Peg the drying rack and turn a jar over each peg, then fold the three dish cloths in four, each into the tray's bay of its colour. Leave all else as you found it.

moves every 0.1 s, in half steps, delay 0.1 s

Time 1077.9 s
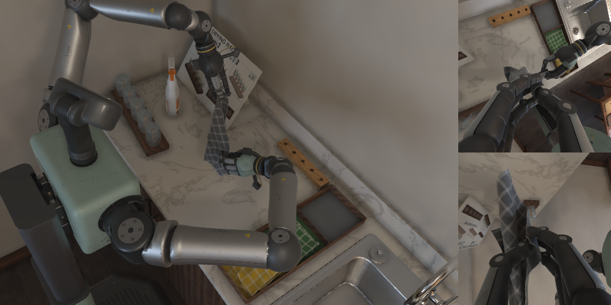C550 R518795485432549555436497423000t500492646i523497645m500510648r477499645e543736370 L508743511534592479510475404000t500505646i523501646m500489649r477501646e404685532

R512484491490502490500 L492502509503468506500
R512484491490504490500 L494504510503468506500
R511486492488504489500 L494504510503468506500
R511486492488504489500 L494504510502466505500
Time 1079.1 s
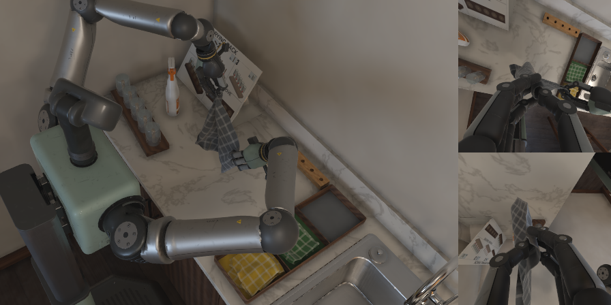C550 R527786480450575544429495429000t500492645i523497645m500510648r477499645e538719372 L506748518525597504576483438000t500505646i523501646m500489649r477501646e410682526

R509486496490504490500 L495512509499468506500e523502492
R509488496490504490500 L495512509497468505500
R509488496490504490500 L495514509497468505500
R509488496490504490500 L495516509497466505500
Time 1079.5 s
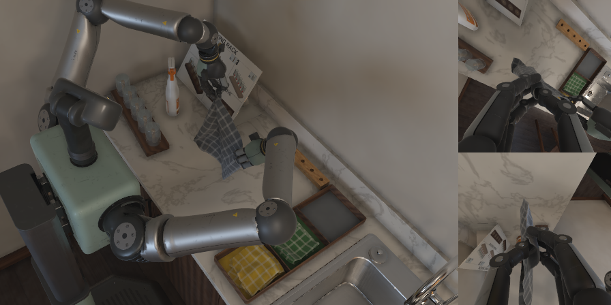C550 R530784479457581540427495432000t500492645i523497645m500510648r477499645e536713375 L505751521520598507590485458000t500505646i523501646m500489649r477501646e414682524

R511488497490504490500 L495514509497466505500
R509488496490502490500 L496514507497468505500e520502488
R508488498490502490500e483468527 L496516507495468504500e518498485
R508490498490504490500 L496516507495468504500e518504492
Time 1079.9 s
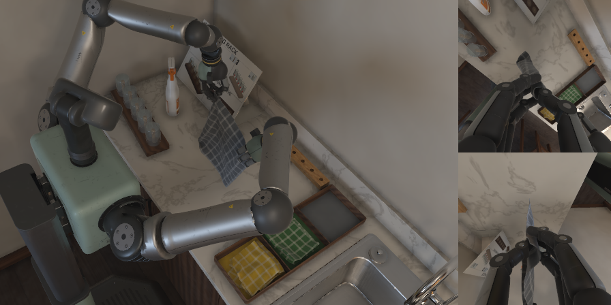C550 R533782479464587535425496434000t500492645i523497645m500510648r477499645e533708378 L505754523513599509598488483000t500505646i523501646m500489649r477501646e418683523

R507488499490504490500 L496518507495468504500e521512500
R507490499488504489500 L496520507495466504500e520514505
R507492499490504490500 L498520508496466503500e518508501
R507492499490504490500 L498518508495468502500e513504498
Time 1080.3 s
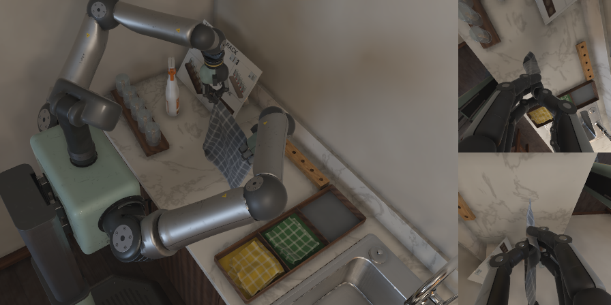C550 R535780479472592528423496436000t500492645i523497645m500510648r477499645e529701383 L504759524508599508599491509000t500505646i523501646m500489649r477501646e422684523

R508490498490502490500 L497520505495468502500e512510502
R505490498490502490500 L495520504495468502500
R506490501490504490500 L497522505495468502500
R508490502491504488500 L499522506493468501500
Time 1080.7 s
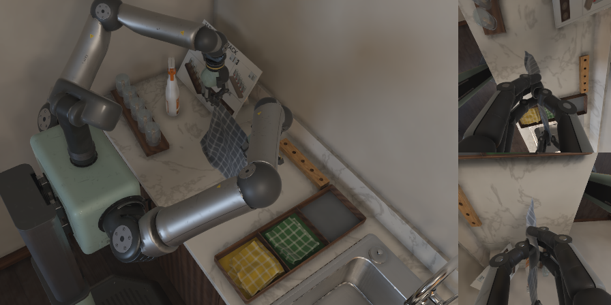C550 R537778478480596522421498438000t500492645i523497645m500510648r477499645e526697388 L504763525505600505594493533000t500505646i523501646m500489649r477501646e424686524

R506492501490504490500 L497524505493468501500
R504494500492504491500 L497528505493474501500
R503492502493502492500e493496528 L497534505490480501500
R502492501492502493500e497502526 L498532503491486500500
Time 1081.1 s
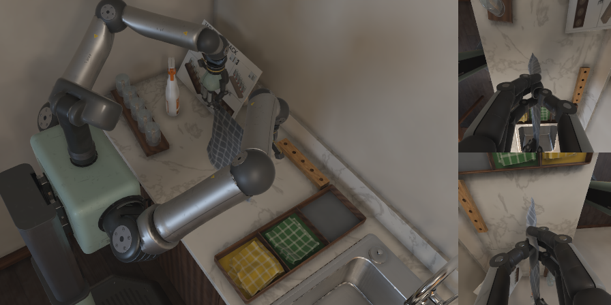C550 R539777479488598516420499441000t500492645i523497645m500510648r477499645e522693393 L505770527504600500585497553000t500505646i523501646m500489649r477501646e425691528

R502496501494502494500e498504524 L501528503494492499500
R503498499496502495500 L499520502496496500500
R501496498 L497514501496496500500
R497496496498500499500
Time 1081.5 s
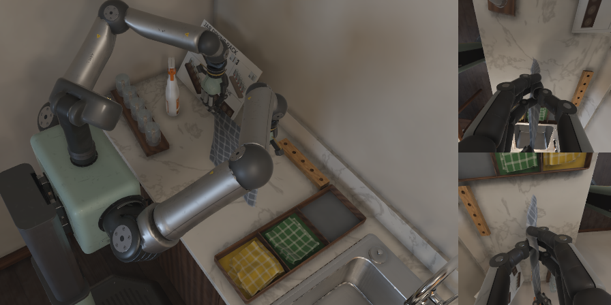C550 R540776479491599512419500442000t500492645i523497645m500510648r477500645e521693397 L505776528504600495581500558000t500505646i523501646m500489649r477501646e426695533

Lt500494497
L498498499t500495498
hold
hold
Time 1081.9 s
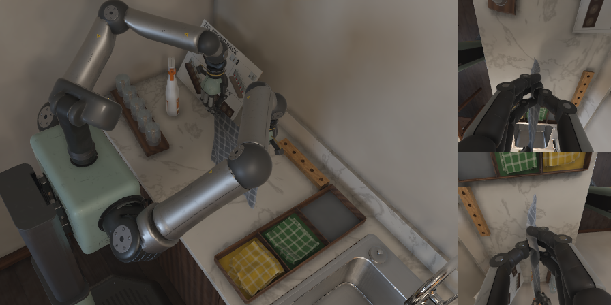C550 R540776479492599511419500441000t500492645i523497645m500510648r477500645e521693398 L505776528504600494581500559000t500505646i523501646m500489649r477501646e426696534

hold
hold
hold
hold
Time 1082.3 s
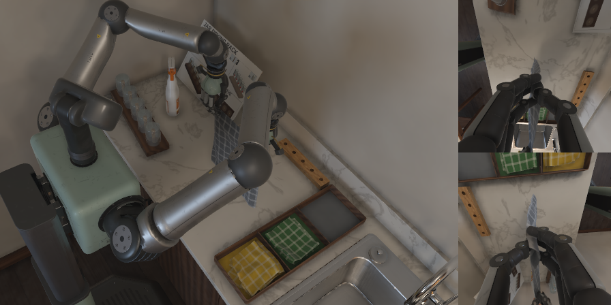C550 R540776479491599511419500441000t500492645i523497645m500510648r477500645e521693398 L505776528504600494581500559000t500505646i523501646m500489649r477501646e426696534

hold
hold
hold
hold
hold
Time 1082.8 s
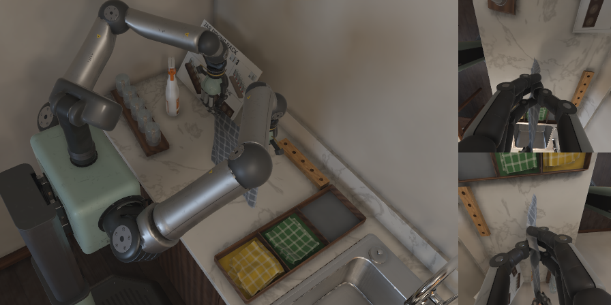C550 R540776479491599511419500441000t500492645i523497645m500510648r477500645e521693398 L505776528504600494581500559000t500505646i523501646m500489649r477501646e426696534

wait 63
R498504499 L497506498
R498512499499500497500 L497512498502500501500
R498520499497500496500 L493518496
R497526498497500498500 L489522491503500499500
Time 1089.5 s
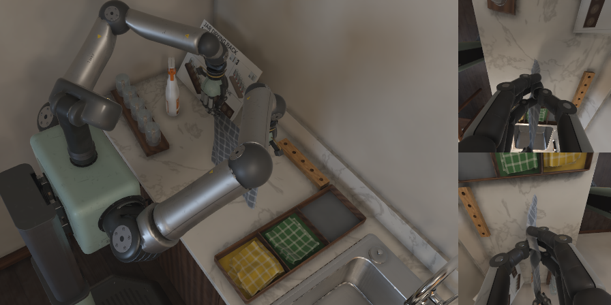C550 R540779479493599510419500441000t500492645i523497645m500510648r477500645e521694399 L505779527504600495581500558000t500505646i523501646m500489649r477501646e426697535

R491532495497500496500 L482524487504500497500
R484536491498500495500 L474526485505500496500
R477532485499500493500 L468524480506500494500
R471528479502500492500 L467520477506500494500
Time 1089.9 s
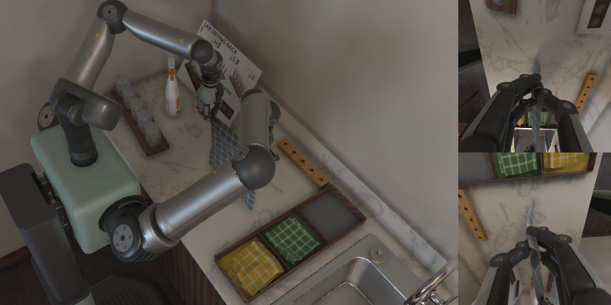C550 R538787478496600509419502441000t500492645i523497645m500510648r477500645e523696398 L500785524507600498581495558000t500505646i523501646m500489649r477501646e422699539

R470524476504500493500 L467518477504500493500
R468522475506500494500 L465518476503500495500e479502513
R466520474506500494500 L467518477503500495500
R466520474503500495500 L467518477505500496500
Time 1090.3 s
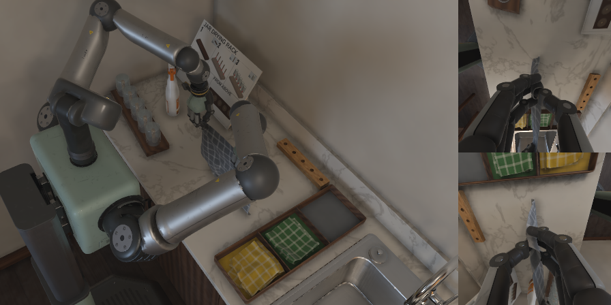C550 R532791474501599512419508442000t500492645i523497645m500510648r477500645e525697393 L494788520511599501581491558000t500505646i523501646m500489649r477501646e417699542

R466520474503500495500 L465518476503500495500
R467518477506500494500 L466518479503500495500
R465518476506500494500e503502483 L466518479503500495500
R466520474503500495500e500500488 L467520477502500497500
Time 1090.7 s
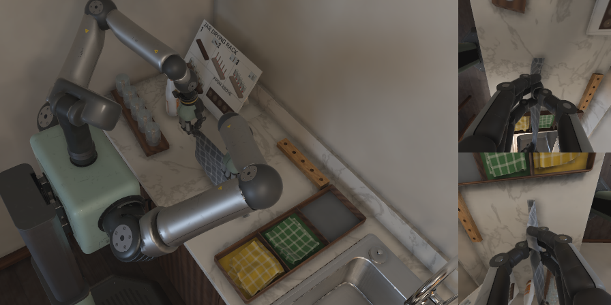C550 R525796469505599515420513442000t500492645i523497645m500510648r477500645e527698388 L488793515515599504580486558000t500505646i523501646m500489649r477501646e413700544

R468522475502500497500 L469524478502500497500
R471524479502500497500 L471526482
R474530481 L475528484
R476532482 L477530485
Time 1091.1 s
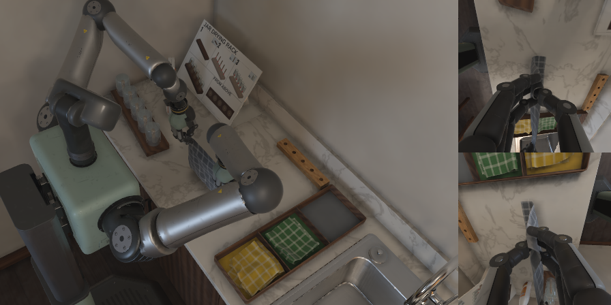C550 R518801464509598517420517442000t500492645i523497645m500510648r477500645e527699386 L482798511517598505580483558000t500505646i523501646m500489649r477501646e411702546

R478534483 L477532485
R478534483499500502500 L478534486e513508501
R478534483 L478534486501500503500e516508500
R478534483 L477532485t500494497e516514504
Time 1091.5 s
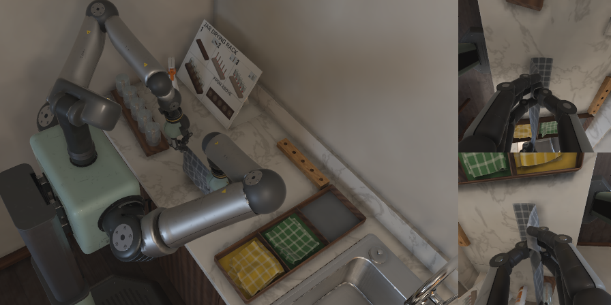C550 R514809461508598516420516442000t500492645i523497645m500510648r477500645e529702387 L477806508516599505580484558000t500505646i523501646m500489649r477501646e413705547

R479534484499500502500 L478532483t500495498e514518508
R479534484 L478532486e513516505
R479534484 L478534486499500502500t500494497m500510496r500501500e516516504
R479534484 L478532486t500495498m500509497e516516504
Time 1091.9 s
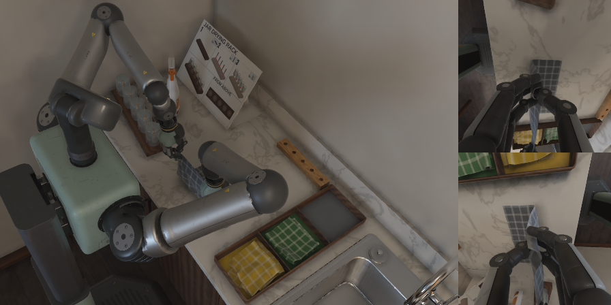C550 R509817457507598516420515442000t500492645i523497645m500510648r477500645e531705390 L473814505516599505580484558000t500505646i523501646m500489649r477501646e416708548

R481530485501500503500 L480530486e513516505
R480526486 L482526487t500494497m500510496e514516503
R485520489 L485520489499500502500t500493496i500501499e511514504
R489518491e510520510 L486516492t500493497e507510504
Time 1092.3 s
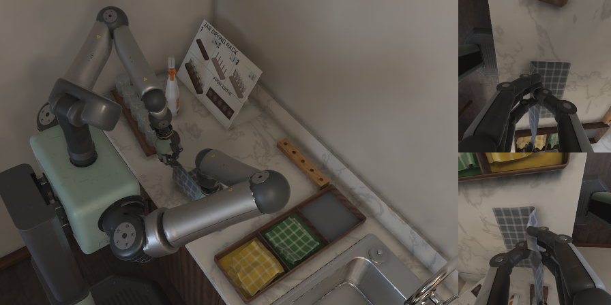C550 R505824455506599516420514442000t500492645i523497645m500510648r477501645e533709392 L469820502515599505580485558000t500505646i523501646m500489649r477501646e419711549

R491514492e511526504 L490512494t500495498i500499500m500509497
R491508495e512524500 L493508496
R495502497500500500500e507514499
hold
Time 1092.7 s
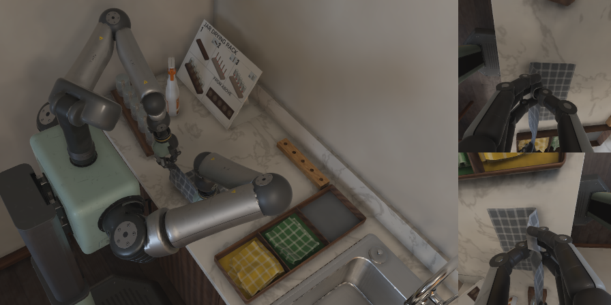C550 R504827454506599516420514442000t500492645i523497645m500510648r477501645e536713393 L468823501514599504580486558000t500505646i523501646m500489649r477501646e421713549

hold
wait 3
R501500498 L499500497
hold
L501498498
